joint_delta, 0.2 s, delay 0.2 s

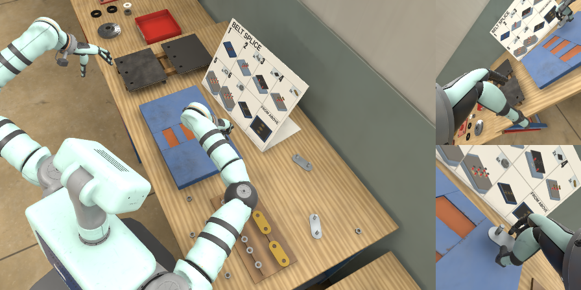R joints 103 15 -67 70 91 -121 133, 597 76 916, -1 0 -100, 94 -34 -1, 18, tips 14 18 91, 14 59 92, 5 38 54. L joints 94 127 -62 104 142 -83 19, 420 483 1102, 0 0 -100, -99 17 0, 81, tips 13 10 103, 18 -89 104, 3 -90 105. Torso joints 156. Base. Camera 89 -381 1887, 41 38 -83, 68 -73 0

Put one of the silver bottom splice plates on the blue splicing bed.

R548361510277434586398485t500502499i500496499m500500500
